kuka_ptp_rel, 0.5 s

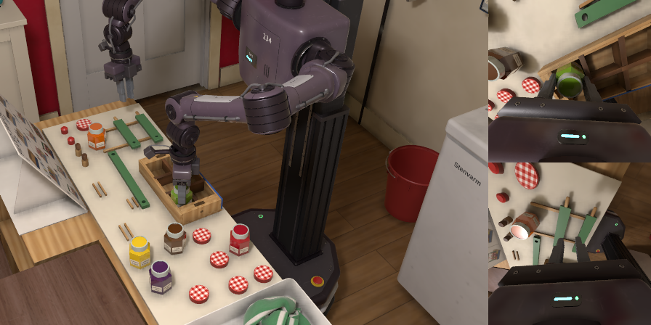R joints 122 78 -130 116 -72 10 16, 395 -329 136, 0 18 -98, -94 -34 -6, 22. L joints 103 26 -120 109 -63 3 -39, 420 92 82, 0 0 -100, -50 -87 0, 50. Torso joints 692. Base. Camera 1030 1237 1280, -44 -63 -64, -85 53 7

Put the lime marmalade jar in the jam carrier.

R: PTP_REL {A1 -0.03, A2 -0.08, A3 0.01, A4 -0.06, A5 0.03, A6 0.04, A7 0.01}
L: PTP_REL {A1 -0.84, A2 -0.35, A3 -0.39, A4 -0.65, A5 0.45, A6 -0.55, A7 -0.28}
L: GRIP(61.5)
